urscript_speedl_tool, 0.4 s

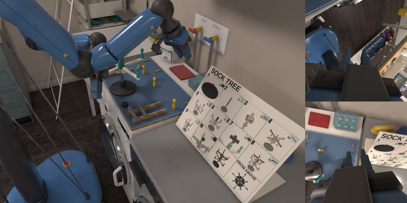R 126 422 834, 42 86 28, 70 -12 -70, 26. L -232 571 764, -3 80 -59, -13 -59 -79, 30. Base. Camera 1570, 0 62 79, 100 0 0

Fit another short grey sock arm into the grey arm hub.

speedl(in_tool([-0.004, 0.017, 0.002, -0.02, -0.01, 0.05]), a=5) # right
rq_move(185) # right
speedl(in_tool([0.161, -0.055, 0.023, 0.49, -0.09, 1.12]), a=5) # left
rq_move(174) # left
set_base([0.000, 0.000, 0.000])
